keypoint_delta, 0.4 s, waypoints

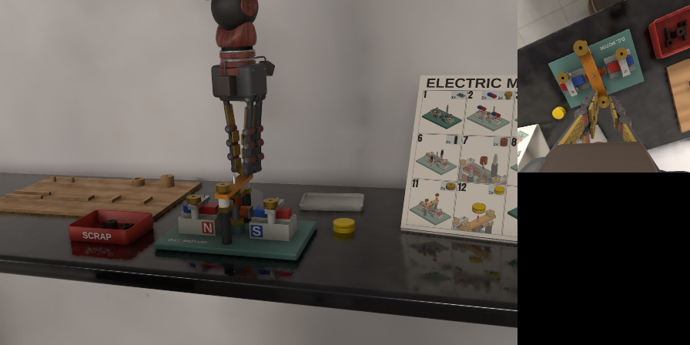R -40 246 1011, 0 100 0, -80 0 60, 23. Camera 376, -1 26 97, 100 5 0

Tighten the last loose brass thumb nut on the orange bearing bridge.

R500500499522500510479500490
